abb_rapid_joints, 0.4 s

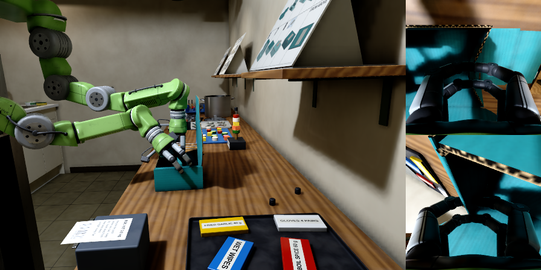R joints -31 -7 44 60 -18 -87 -44, 599 -81 65, 66 -38 -65, -3 85 -53, 9, tips 19 -14 131, 18 11 126, -18 2 130, -18 -8 130. L joints -9 7 54 39 47 -128 -33, 554 120 59, -3 0 -100, -4 100 0, 0, tips 18 7 127, 18 -4 127, -18 -6 129, -18 5 128. Torso joints 737. Base. Camera 649 -911 361, 0 98 -21, 100 -1 -3
T_ROB_R: MoveAbsJ [-30.7,-7.1,44.2,60.1,-18.3,-87.1,-44.0], vmax, fine, tool0;
T_ROB_R: g_MoveTo 8.5;
T_ROB_R: Set_thumb [19.0,-13.5,131.4];
T_ROB_R: Set_index [18.4,11.0,126.0];
T_ROB_R: Set_middle [-18.4,1.5,130.1];
T_ROB_R: Set_ring [-18.4,-8.3,129.8];
T_ROB_L: MoveAbsJ [-8.7,7.3,54.2,38.8,46.7,-128.4,-32.9], vmax, fine, tool0;
T_ROB_L: g_MoveTo 0.0;
T_ROB_L: Set_thumb [17.9,6.6,127.3];
T_ROB_L: Set_index [18.4,-3.7,127.4];
T_ROB_L: Set_middle [-18.4,-5.8,128.5];
T_ROB_L: Set_ring [-18.4,4.6,128.3];
Set_torso [736.7];
Set_base [0.0,0.0,0.0];

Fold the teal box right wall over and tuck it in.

T_ROB_R: MoveAbsJ [-29.9,-8.6,44.1,60.8,-16.8,-85.1,-44.7], vmax, fine, tool0;
T_ROB_R: g_MoveTo 0.0;
T_ROB_R: Set_thumb [17.9,2.4,120.2];
T_ROB_R: Set_index [18.4,-2.6,118.0];
T_ROB_R: Set_middle [-18.4,-21.1,112.6];
T_ROB_R: Set_ring [-18.4,21.5,111.3];
T_ROB_L: MoveAbsJ [-8.7,6.2,57.6,37.4,49.1,-132.2,-30.3], vmax, fine, tool0;
T_ROB_L: Set_thumb [18.1,-4.5,121.4];
T_ROB_L: Set_index [18.4,16.0,114.5];
T_ROB_L: Set_middle [-18.4,15.2,114.6];
T_ROB_L: Set_ring [-18.4,-16.3,114.5];
Set_torso [734.6];
Set_base [-0.1,0.0,0.0];
